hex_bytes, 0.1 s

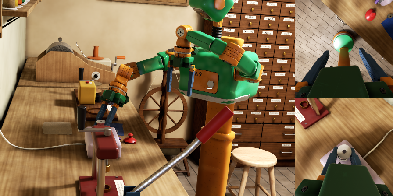R -129 500 1479, -30 81 -50, -84 2 55, 30. L 153 381 1644, 0 100 0, -83 0 55, 80. Camera 607, 2 25 97, 100 -8 0

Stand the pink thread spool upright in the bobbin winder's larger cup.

7EE804820800800800FF6800800800800800800000
